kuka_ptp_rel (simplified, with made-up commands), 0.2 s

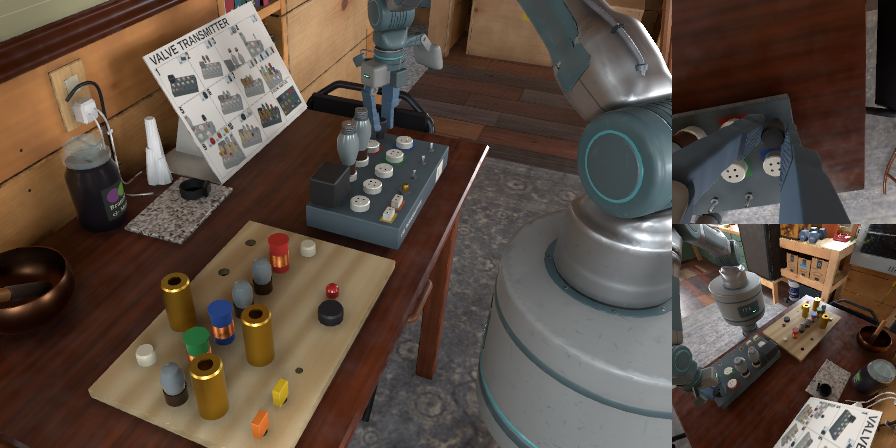R joints 31 56 74 0 50 164, 609 -343 87, 0 0 -100, -25 -97 0, 25. Torso joints 184. Camera -32 693 696, 48 -64 -59, -80 -60 0

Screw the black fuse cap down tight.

PTP_REL {A1 0.14, A2 -0.10, A3 -0.16, A4 0.36, A5 0.27, A6 -0.08}
GRIP(40.3)
